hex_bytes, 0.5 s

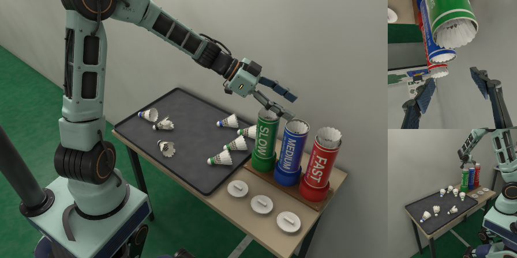R 242 539 701, 82 49 -28, 32 0 95, 80. Camera 845, -4 66 75, 100 6 0

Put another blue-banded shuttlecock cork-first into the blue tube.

9C5B0048C756B74754BCB
